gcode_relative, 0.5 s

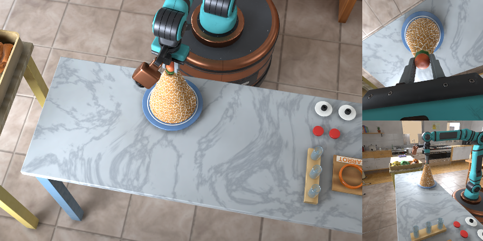R 701 0 273, 1 0 -100, 8 100 0, 32. Camera 1485 315 1620, -41 -15 -90, -33 95 -1

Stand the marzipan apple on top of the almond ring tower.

G91 G1 X1.3 Y0.0 Z-2.2 A0.0 B0.0 C0.0 S29.0
